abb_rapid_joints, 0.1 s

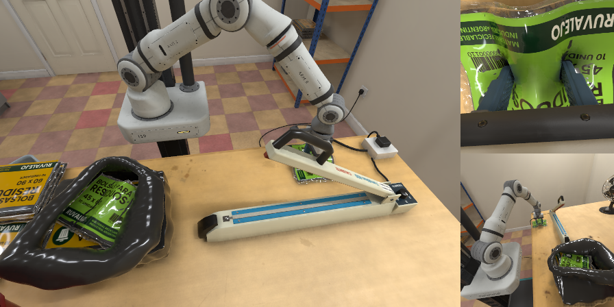R joints -62 52 82 0 46 -26, 357 556 14, 0 0 -100, -100 4 0, 54. Torso joints 480. Camera 813 194 605, -66 11 -74, 15 99 0
MoveAbsJ [-61.9,52.0,81.9,-0.3,46.2,-25.8], vmax, fine, tool0;
g_MoveTo 54.0;
Set_torso [480.1];

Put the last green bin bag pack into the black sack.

MoveAbsJ [-61.9,52.6,82.1,-0.3,45.5,-25.8], vmax, fine, tool0;
g_MoveTo 44.0;
